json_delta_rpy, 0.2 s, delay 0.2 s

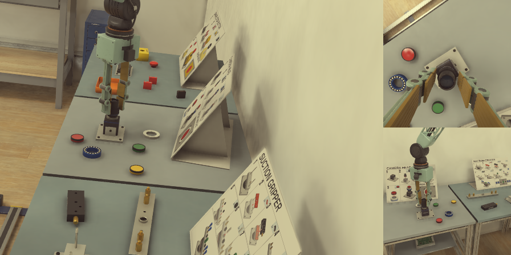R 680 -476 112, 0 0 -100, 77 -64 0, 53. Camera -1136 -577 856, 91 -9 -40, -3 -99 14

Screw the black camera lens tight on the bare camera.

{"arm": {"rotation": {"roll": 0.0, "pitch": 0.2, "yaw": 17.3}}}
